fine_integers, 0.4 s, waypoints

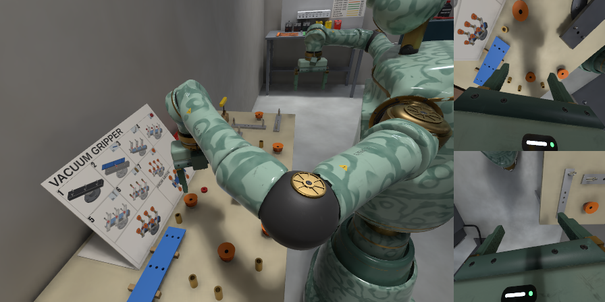R 363 -360 182, 0 0 -100, 91 42 0, 110. L 465 378 179, 0 -1 -100, -79 -61 1, 80. Base. Camera 187 734 566, 41 -72 -55, -89 -46 -7
36295,-36030,18239,16874,26459,25,11000,46457,37755,17930,28067,-13854,8,8000,0,0,0

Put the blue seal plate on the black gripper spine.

36312,-36030,18226,16876,26460,14,11000,51124,50390,11176,25279,-18620,206,8000,2,-2,2
